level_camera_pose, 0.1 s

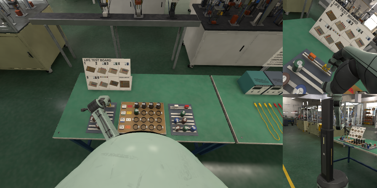R -286 863 476, 1 100 0, -2 0 100, 45, tips 19 24 149, 31 88 150, 8 88 150, -14 49 80. Base. Head 0 55. Camera 979, 0 82 57, 100 0 0
R429716369501600500498500600045t500500500i500500500m500500500r500500500 B500500500 E500500

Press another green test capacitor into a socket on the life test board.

R421716369500600500482500598045
